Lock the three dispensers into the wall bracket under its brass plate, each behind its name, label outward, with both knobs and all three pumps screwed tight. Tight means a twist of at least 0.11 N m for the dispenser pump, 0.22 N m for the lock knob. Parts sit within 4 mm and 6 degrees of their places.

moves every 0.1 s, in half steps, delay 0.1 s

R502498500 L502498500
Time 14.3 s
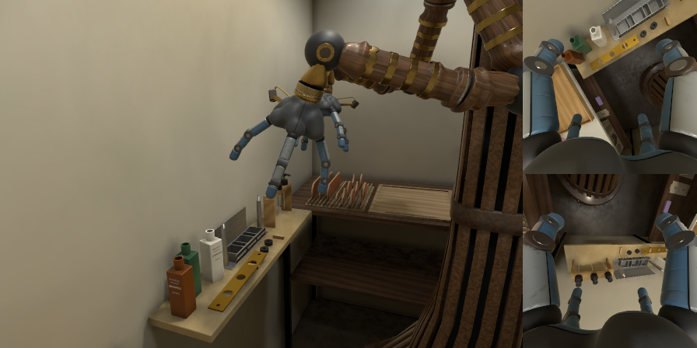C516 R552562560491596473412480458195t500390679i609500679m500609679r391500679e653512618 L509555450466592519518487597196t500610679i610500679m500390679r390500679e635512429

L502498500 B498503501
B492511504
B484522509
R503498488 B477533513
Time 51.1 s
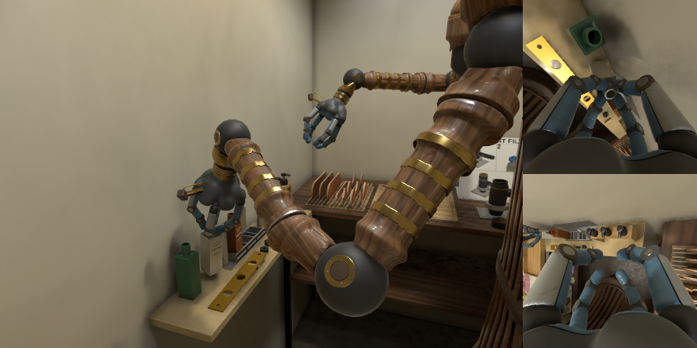C516 R549563590441579481575562524042t500469678i531500679m500531679r469500679e694515609 L466595470472591532405470501019t500519677i520501678m501480678r481499677e533577366

L586450461498498501500e499476439
L593454463498498501500e481446423
L595462488498494501500i484498491m499516491r513502493e459430442
L593470522496490500500e432420480
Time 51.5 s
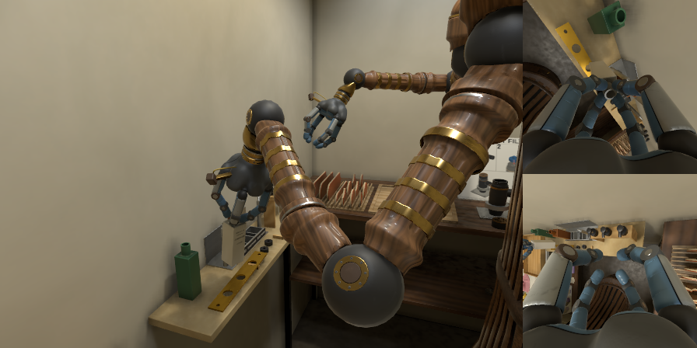C516 R549563590441579481575562525042t500469678i531500679m500531679r469500679e694515609 L486585464469590530405468498019t500519677i520500678m501480678r481499677e531568353

L577482560494488501500e405412532
L558494586495486502500e399424578
L548500597495486504500e406432608
L548500597495488504500e423444622
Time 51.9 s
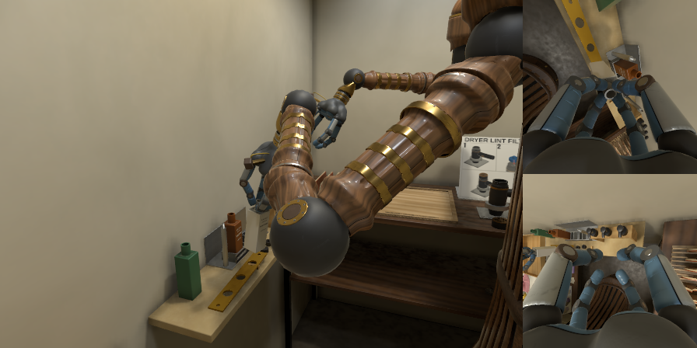C516 R549564590441579481575562524042t500469678i531500679m500531679r469500679e694515609 L499584481463590523407465490019t500519677i520500678m500480678r481500677e511551367

L546498593496486506500e438446631
L545498591498486505500e449442635
L526504591498488505500e454424626
L493514591499488507500e459406615
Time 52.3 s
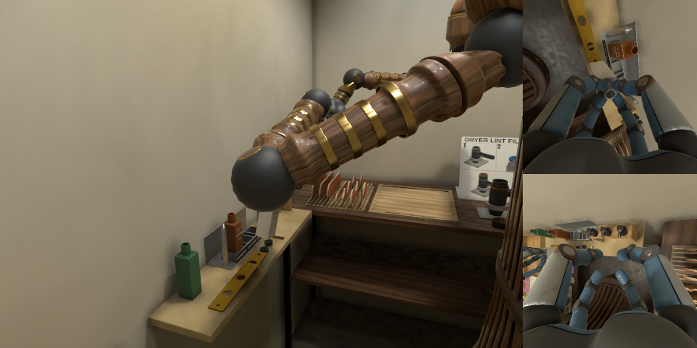C516 R549563590441579481575562525042t500469678i531500679m500531679r469500679e694515609 L507584499458589516410461482019t500519677i520500678m500480678r481500677e501542389

L455520580500490504500i484498491r512502494e473418587
L427524557501496502500
L423522534501498502500
L437516520
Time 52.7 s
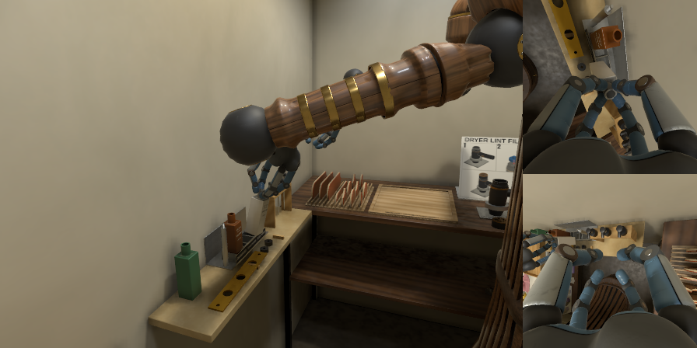C516 R549564591441579481575562524042t500469678i531500679m500531679r469500679e694515609 L494589516453588511413457476019t500519677i519500678m500480678r481500677e495527409

L461510511
L483504501
hold
hold
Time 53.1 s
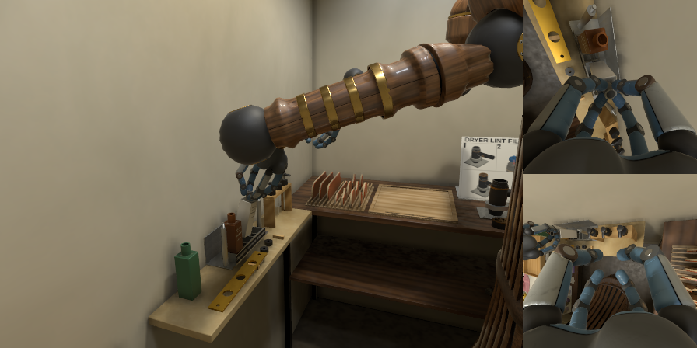C516 R549563590441579481575562524042t500469678i531500679m500531679r469500679e694515609 L489591518453588512413457476019t500519677i519500678m500480678r481500678e495527409

hold
hold
hold
L502498495
hold
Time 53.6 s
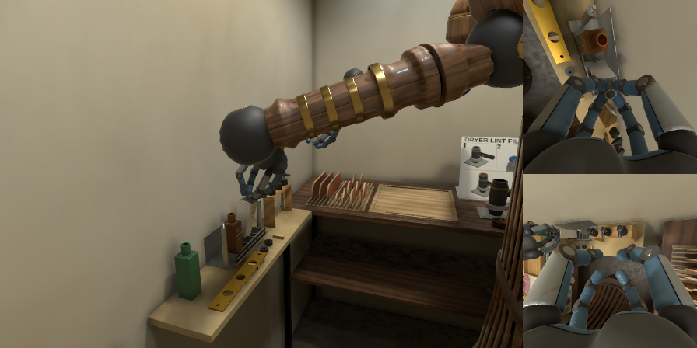C516 R549563590441579481575562524042t500469678i531500679m500531679r469500679e694515609 L489591518453588512413457476019t500519677i519500678m500480678r481500677e495527409

Lm501517491r512501494
hold
hold
L499500498499496498500
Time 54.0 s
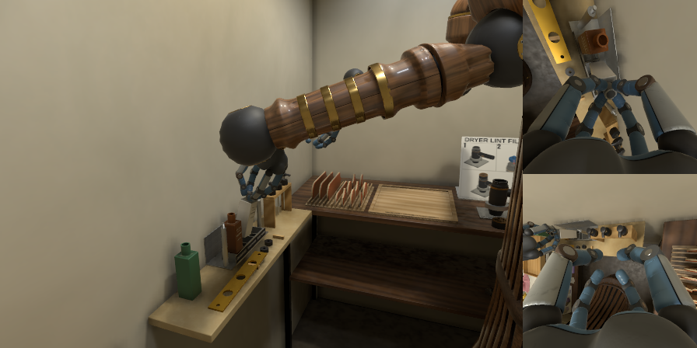C516 R549563590441579481575562524042t500469678i531500679m500531679r469500679e694515609 L489591518453588512413457476019t500519677i519500678m500480678r481500678e495527408

L500504500498490496500
L501508502498488496500
L500508500
L501508497
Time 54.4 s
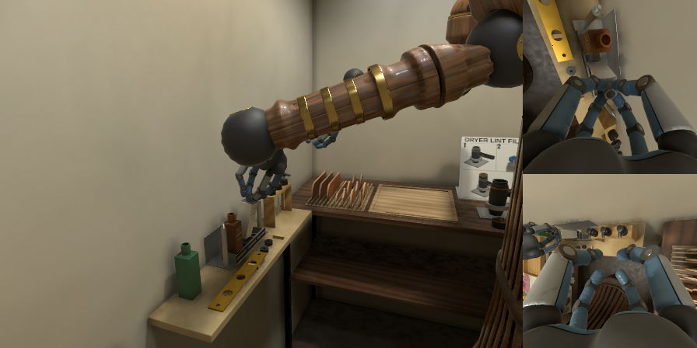C516 R549563590441579481575562524042t500469678i531500679m500531679r469500679e694515609 L489593518455589508414459471019t500519677i519500678m500480678r481500678e496528411

L502506495
L505504498
L509502500
L512502501
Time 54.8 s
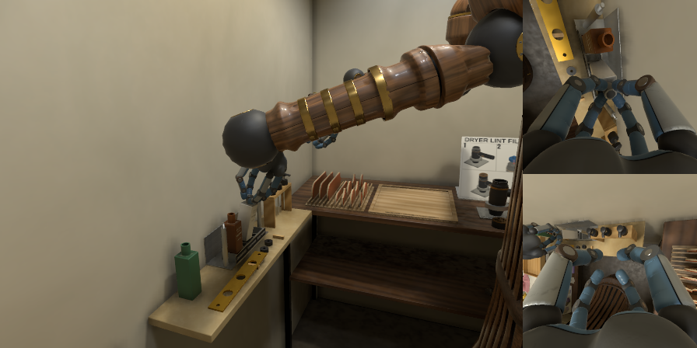C516 R549563590441579481575562525042t500469678i531500679m500531679r469500679e694515609 L489594518455589508414458471019t500519677i519500678m500480678r481500678e496529412

L511502500
L508502499
L501502497500500496500
L494502496503500492500
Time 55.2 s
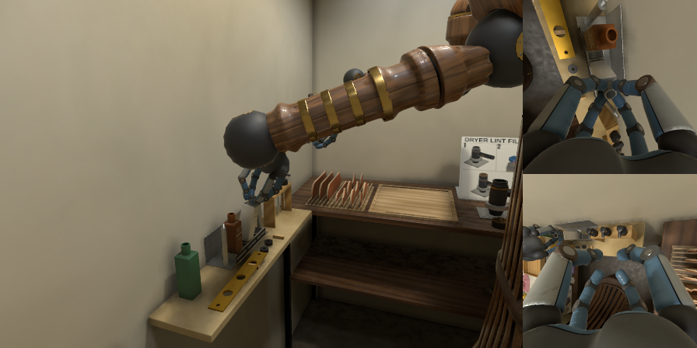C516 R549563590441579481575562524042t500469678i531500679m500531679r469500679e694515609 L491595519455589508414459471019t500519677i519500678m500480678r481500678e496530412

L489502494503500492500
L489502494503500492500
L491502495503500492500
L491504495501500493500
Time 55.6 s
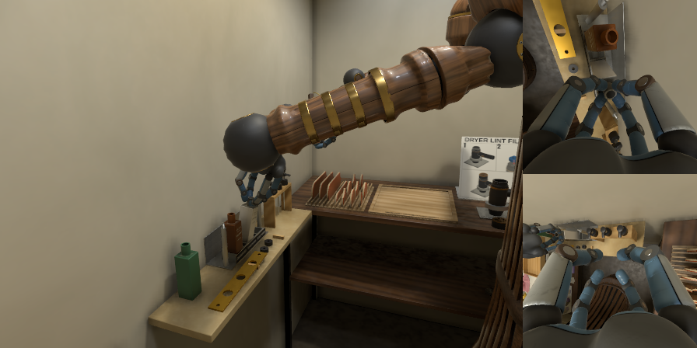C516 R549563590441579481575562525042t500469678i531500679m500531679r469500679e694515609 L489596519460591510411465471019t500519677i519500678m500480678r481500678e496531409

L491504495501500493500
L491504495502500495500
L491502495502500495500
L491502495504500494500
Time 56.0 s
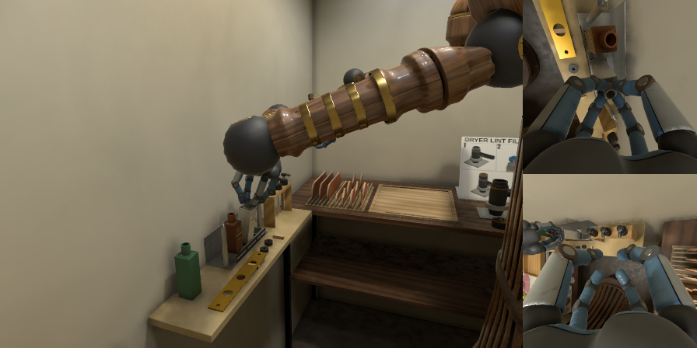C516 R549563590441579481575562524042t500469678i531500679m500531679r469500679e694515609 L487597518464593510410469470019t500519677i519500678m500480678r481500678e496532408

L490504493503500492500
L490504493501500493500
L491504495502500495500
L494506496
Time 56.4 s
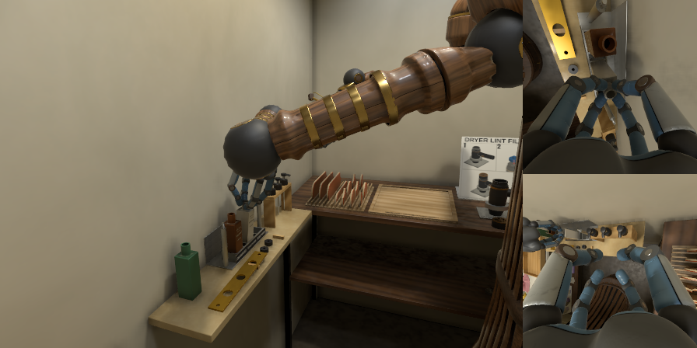C516 R549563590441579481575562524042t500469678i531500679m500531679r469500679e694515609 L485599518470595512408474470019t500519677i519500678m500480678r481500678e497533405

L494506496501500497500
L493506494500500496500
L493506494
L495506494501500497500
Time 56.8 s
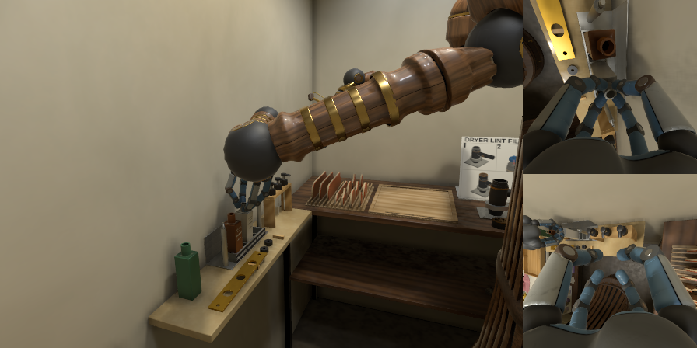C516 R549563590441579481575562524042t500469678i531500679m500531679r469500679e694515609 L483600517472595512408477470019t500519677i519500678m500480678r481500678e497534404

L496506495503500497500
Lm501517489r512500494
L501500497
hold
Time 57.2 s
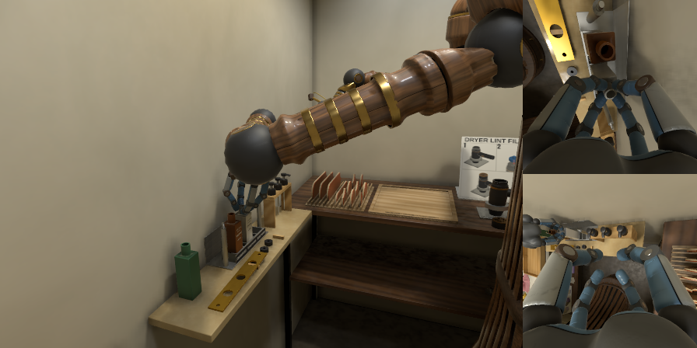C516 R549563590441579481575562524042t500469678i531500679m500531679r469500679e694515609 L482602517474596513407479470019t500519677i519500678m500481678r481500678e497535403

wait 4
L502498499
hold
hold
hold
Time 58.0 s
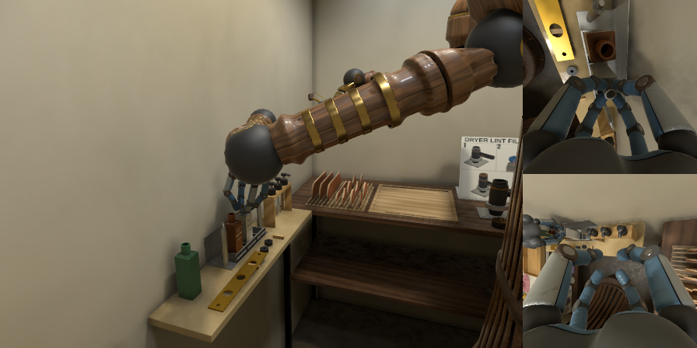C516 R549563590441579481575562524042t500469678i531500679m500531679r469500679e694515609 L482602517474596513407479470019t500519677i519500678m500480677r481499678e497535403

Lt500494497i489499494m500511494r508501496
L503496497t500499499i497500499m500503499r502500499
L503494497t500501500i501500500m500499500r499500500
L505488496t500501500i501500500m500499500r499500500
L507472492t500502500i502500500m500498500r498500500
L510456489500502500500t500499499i499500499m500501499r501500499
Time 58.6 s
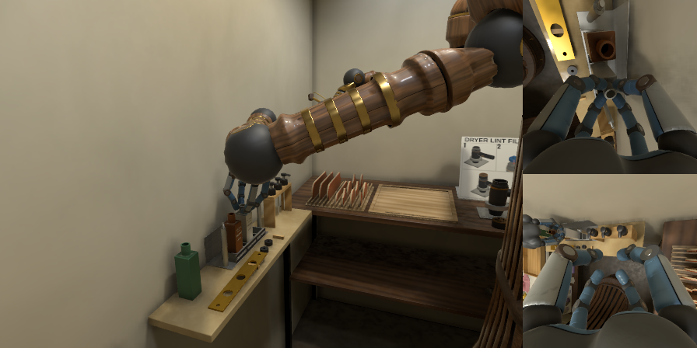C516 R549563590441579481575562524042t500469678i531500679m500531679r469500679e694515609 L483600517474596513407479470023t500521678i521500678m500478678r479499678e497533403

L510440478496508502500t500503499i503500499m500497499r497500499
L507436462494516505500t500508500i509500500m500492500r491500500
L485458432489530509500t500509501m500491501r491500501
L463486407485546511500t500507502r493501502
